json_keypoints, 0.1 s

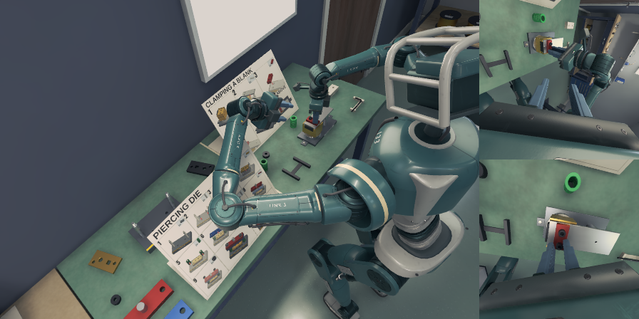R 459 -59 931, -1 0 -100, 62 -79 0, 17. L 421 128 1107, 1 -82 -57, 0 -57 82, 41. Base. Camera -170 618 1814, 57 -28 -77, -56 -82 -12
{"right": {"points": [460.1, -59.0, 1050.8, 447.5, -44.7, 930.8, 470.6, -74.1, 930.7]}, "left": {"points": [420.3, 226.5, 1175.9, 421.4, 110.7, 1132.1, 421.2, 145.4, 1082.4]}, "base": [0.0, 0.0, 0.000]}

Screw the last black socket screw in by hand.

{"right": {"points": [459.4, -58.5, 1050.2, 446.3, -49.6, 930.2, 471.1, -68.8, 930.2]}, "left": {"points": [420.4, 226.6, 1175.7, 421.5, 110.9, 1131.9, 421.3, 145.5, 1082.3]}, "base": [0.0, 0.2, 0.000]}
